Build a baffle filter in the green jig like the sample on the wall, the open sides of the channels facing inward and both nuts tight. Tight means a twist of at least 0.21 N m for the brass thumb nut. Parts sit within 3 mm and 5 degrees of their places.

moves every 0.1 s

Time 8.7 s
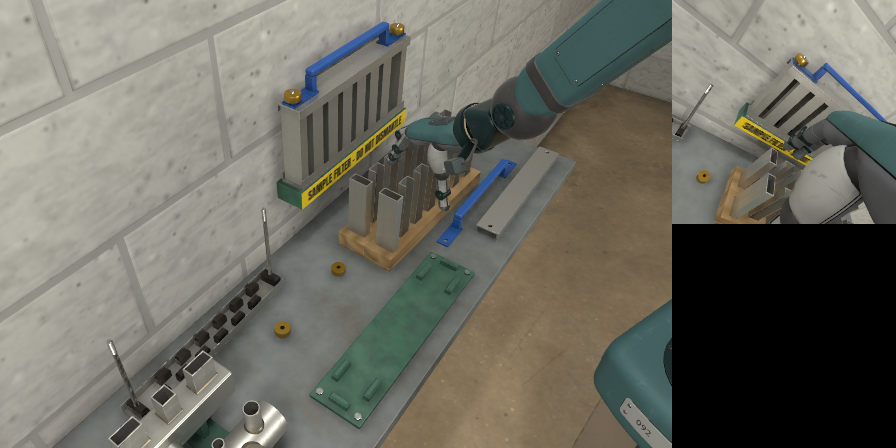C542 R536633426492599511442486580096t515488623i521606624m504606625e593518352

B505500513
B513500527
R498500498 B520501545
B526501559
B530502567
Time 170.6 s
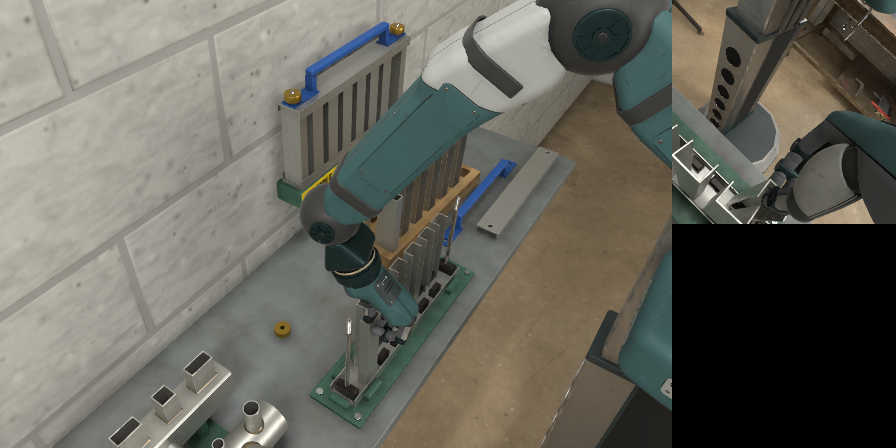C542 R520669383484596521585524453000t514535625i520547620m505546616e557544366

Rt505495499m500506504
Rt507496499i500503502m500507505
Rt502493499m500503502
Rt497489500i500499500m500499500
Rt495490500
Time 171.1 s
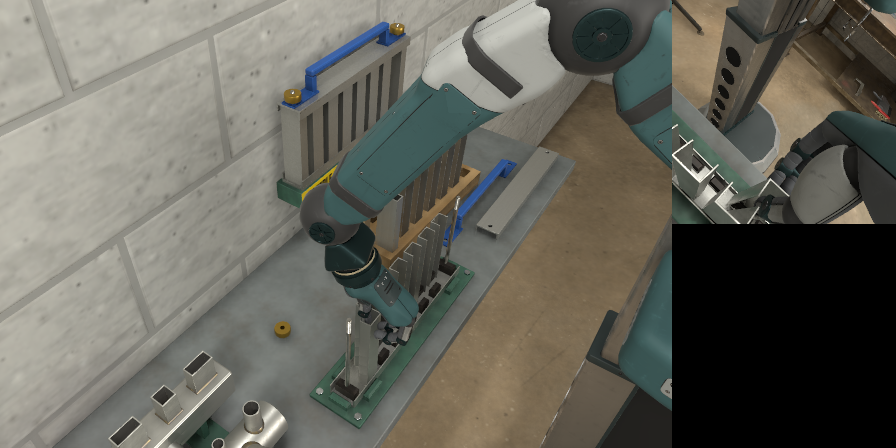C542 R520669383484596521585524453010t519526624i520550622m505552621e557544366

Rm500498499
hold
hold
R500491500
R500481500
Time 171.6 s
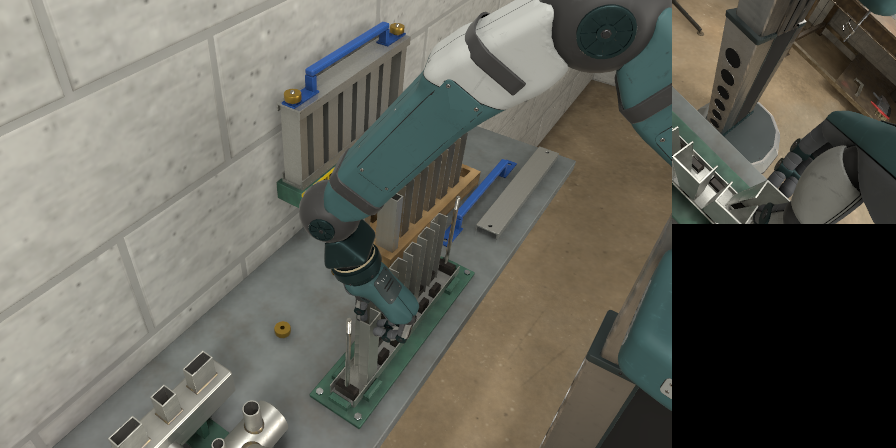C542 R520666383484596521585524453015t515520624i520549622m505550620e558543366

R500470499
R500465499501501500500
R497466500503505500500t500501500m500500501
R493472500506511501500t500502500
R487483500510521503500t500503500
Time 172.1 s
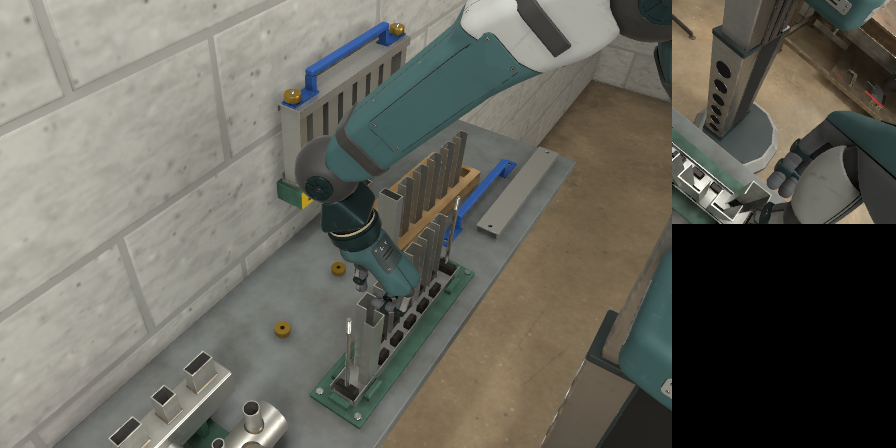C542 R519650383485595529579529446014t515521624i520549622m505550621e565535363

R483494499513529504500i501500501m499500501
R479501499515535505500
R477503500514539507500t500501500
R477504501513540508500
R477503501512541508500
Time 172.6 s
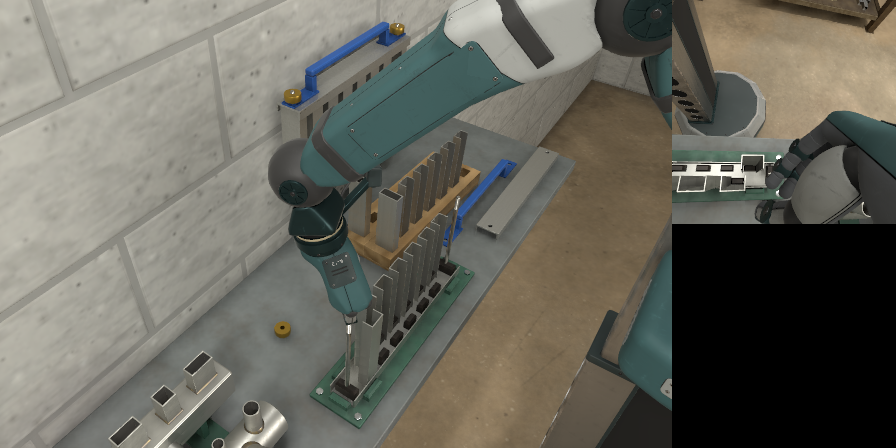C542 R508650384505583555527552419012t515523624i521549623m504551622e562537361

R477503502510541508500
R477503502508541508500
R477503502507542509500
R478503502506542510500
R478502503504542510500
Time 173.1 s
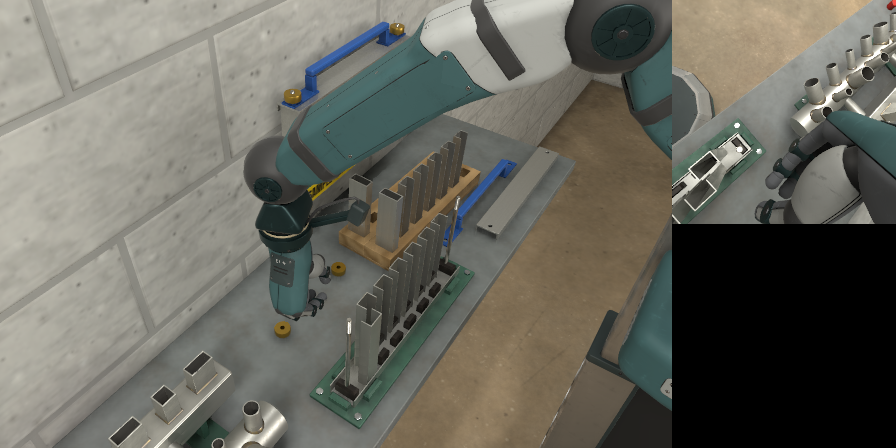C542 R497652384535579550459561432012t515523624i521549623m504551622e558541362

R479502504503542510500
R479502504501542510500
R479501503500541510500
R480501502499541510500
R481501503497542511500
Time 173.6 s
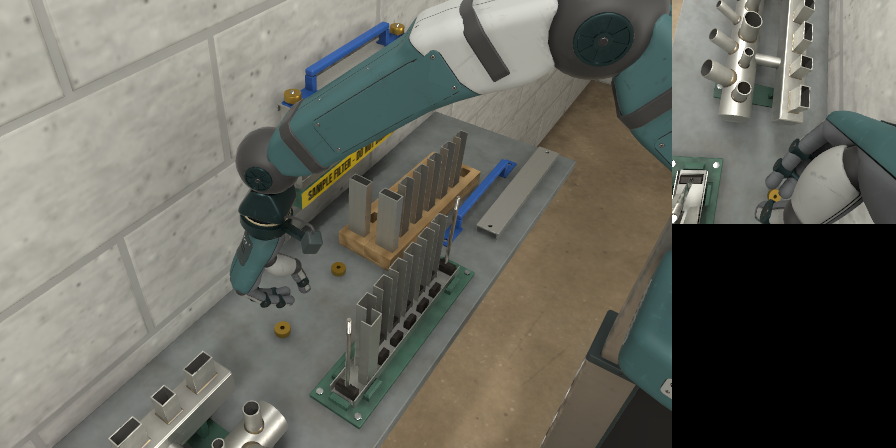C542 R487653385547585521418552477012t515523624i521549623m504551622e557544365

R481502503496542512500
R482502503495541512500
R483502502494539512500
R484502502493536512500
R487504501494529510500
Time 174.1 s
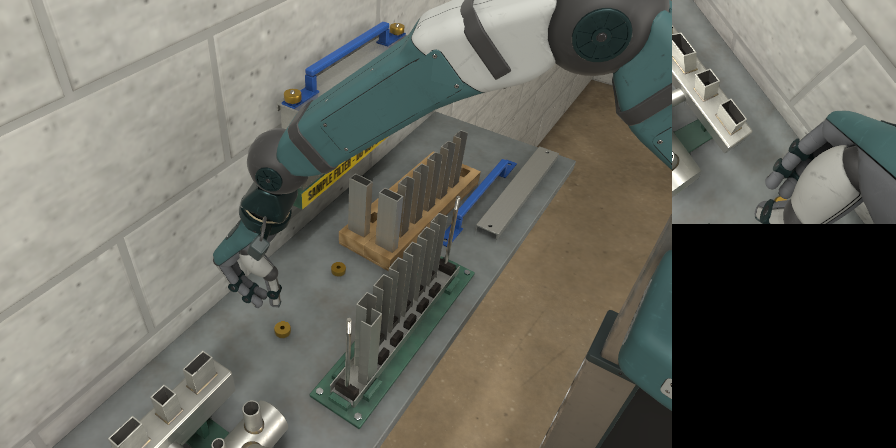C542 R477654385527594480415533541012t515523624i521549623m504551622e557544366

R491508501495521507500
R495514500497512504500
R498518500499505502500
R500513500
hold
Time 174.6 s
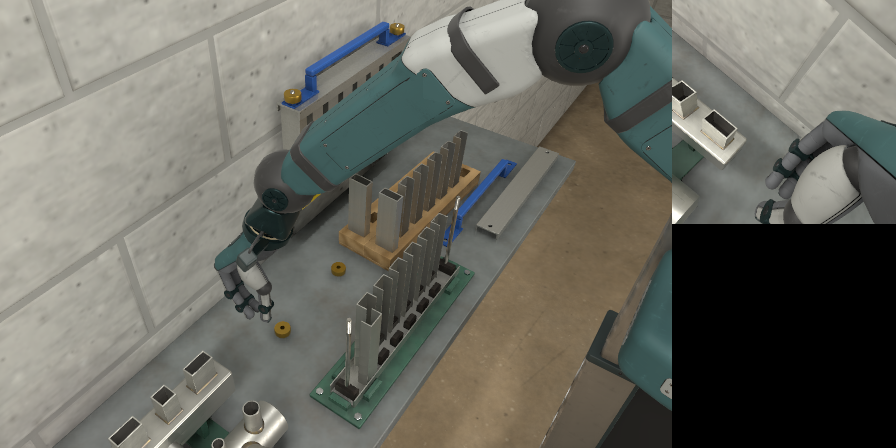C542 R474661384519594473421531552012t515523624i521549623m504551622e555546367

R501500500
hold
hold
B496500500
B490500500
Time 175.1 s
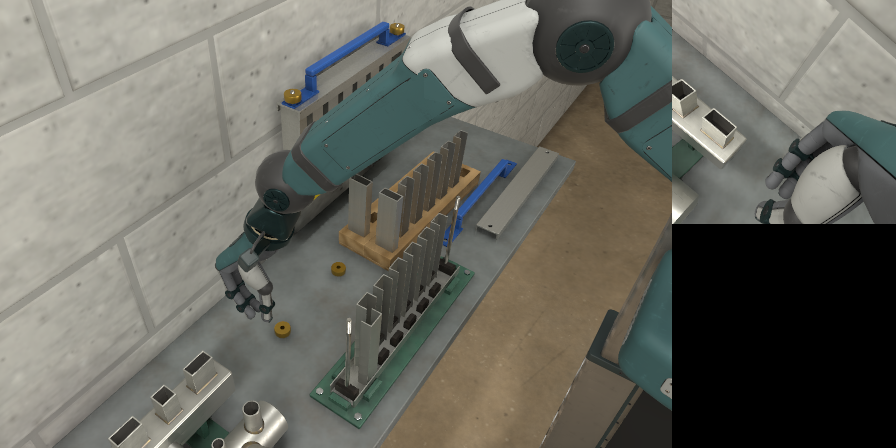C542 R475661385519594473420531552012t515523624i521549623m504551622e555546367

B482500500
B475500500
B468500500
B461500500
B455500500
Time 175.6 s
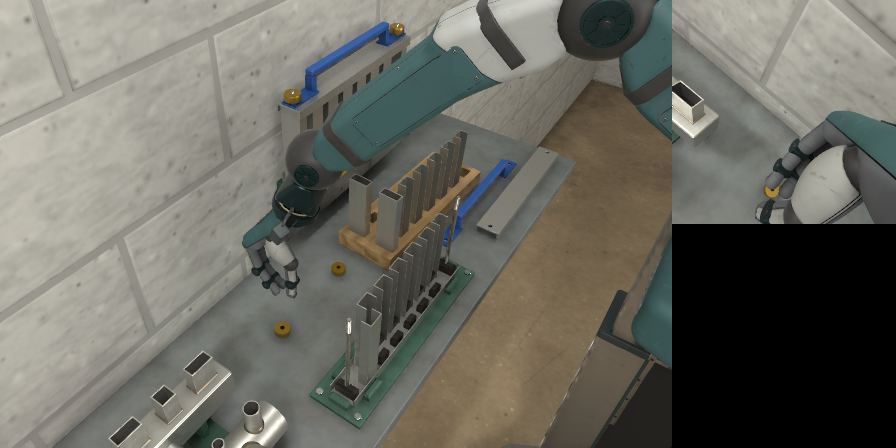C542 R484661398519594473420531552012t515523624i521549623m504551622e564546379

B449500500
B443500500
B438500500
B435500500
B432500500
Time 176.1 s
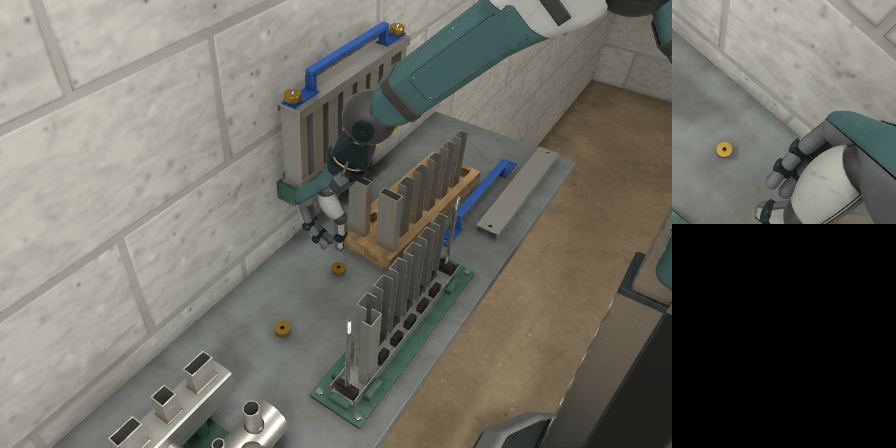C542 R503660423519594473420531552012t515523624i521549623m504551622e581546403

B429500500
B426500500
B424500500
B424500500
B425500500
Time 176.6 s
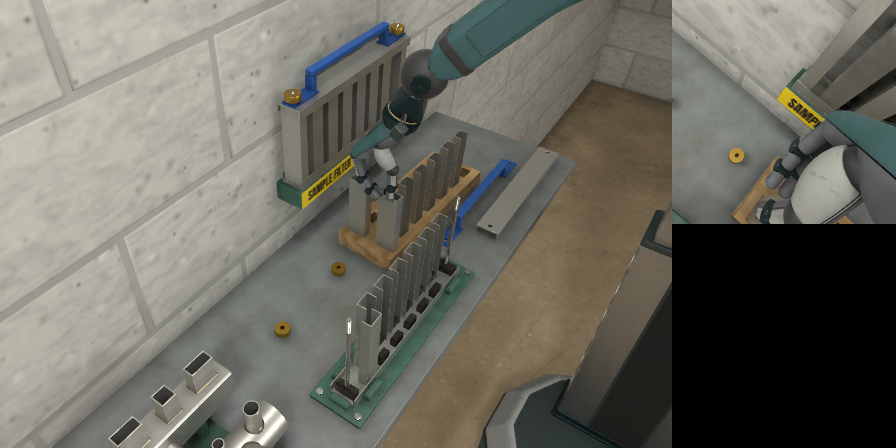C542 R526660455519594473420531552012t515523624i521549623m504551622e604546434

B427500500
B428500500
B431500500
B434500500
B438500500
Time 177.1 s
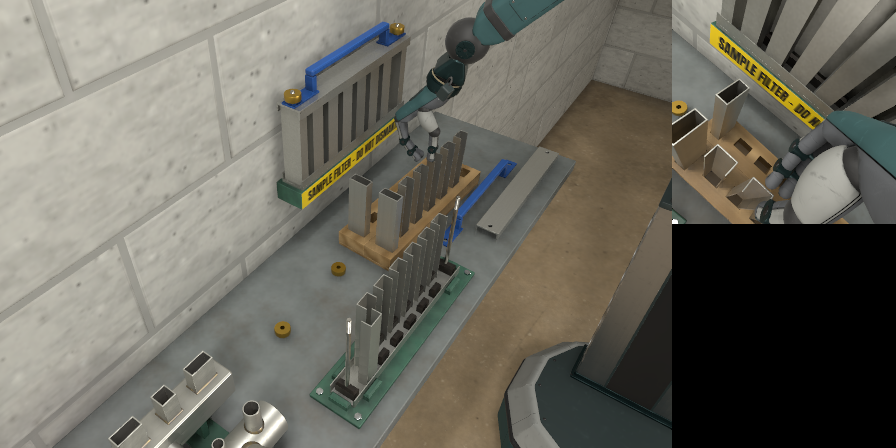C542 R545660481519594473420531552012t515523624i521549623m504551622e626546464

B442500500
B448500500
B454500500
B460500500
B466500500
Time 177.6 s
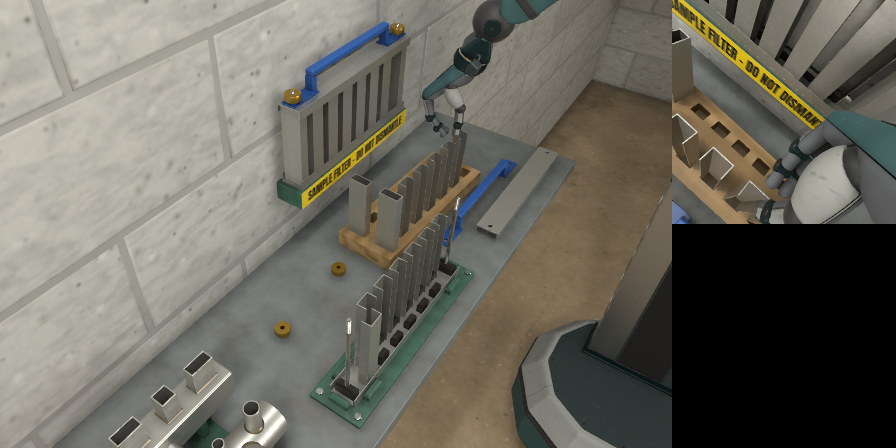C542 R562660504519594473420531552012t515523624i521549623m504551622e641546485

B473500500
B480500500
B488500500
hold
hold
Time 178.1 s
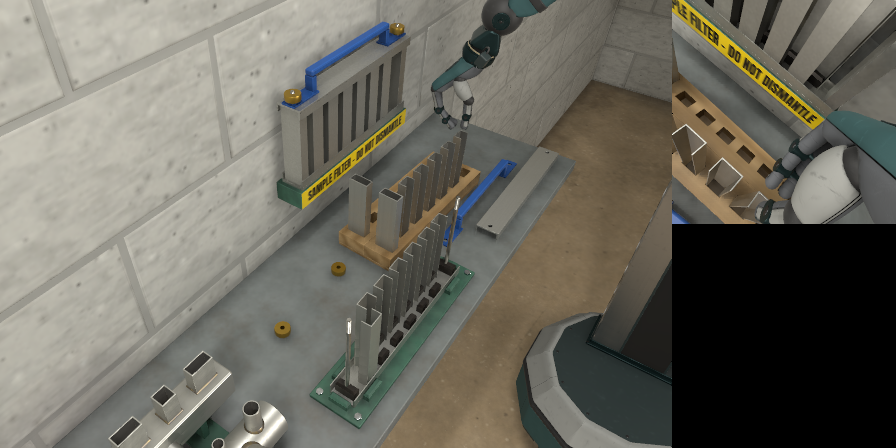C542 R566660510519594473420531552012t515523624i521549623m504551622e647546493

R500501499
R502505502
R503510504
R502515503
R501518501
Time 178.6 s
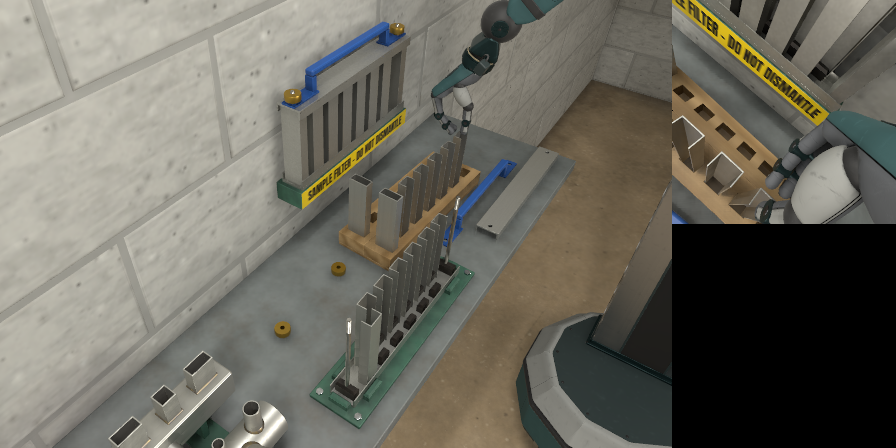C542 R567665511519594473420531552012t515523624i521549623m504551622e646548493

R500518501
R500516501
R501510500
hold
hold
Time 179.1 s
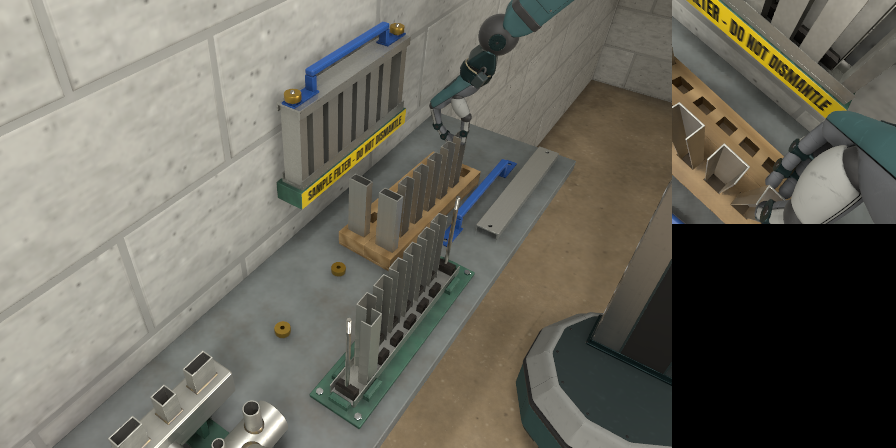C542 R567671511519594473420531552012t515523624i521549623m504551622e643552494

hold
hold
hold
R500500501
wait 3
Rt497503502i499497498m501492495
Rt498504501
Rt499506500m500494495
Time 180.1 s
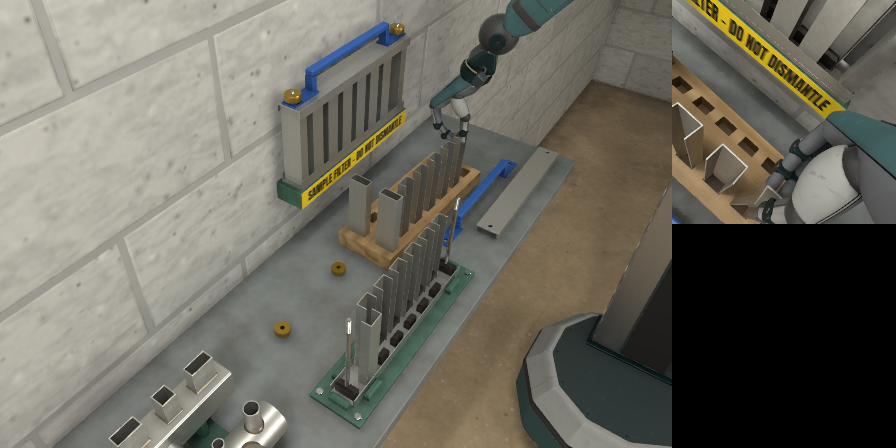C542 R567671511519594473420531552008t514524625i521547622m505546619e643552494

Rt501510499i500498498m500497496
Rt501509499i500498498
Rt501508500i500498498m500498497
Rt500508499i500497497m501497496
Rt500509499i500495497m500495495
